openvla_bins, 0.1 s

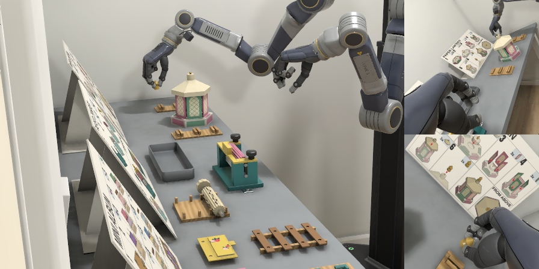R -156 -175 2301, 1 95 32, -91 14 -39, 5, tips 16 37 124, 24 60 125, 6 54 125, -10 43 56, -22 42 51. L 224 -129 1766, -26 85 46, 82 44 -37, 16, tips 15 -31 125, 23 -63 126, 7 -62 125, -10 -40 66, -21 -39 59. Base. Camera 630, -4 -95 -30

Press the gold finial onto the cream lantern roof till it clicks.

138 122 115 128 128 128 0 128 128 128 128 128 128 128 128 128 128 128 128 128 128 128 128 128 128 128 128 128 44 128 128 128 128 128 128 128 128 128 128 128 128 128 128 128 128 128 128
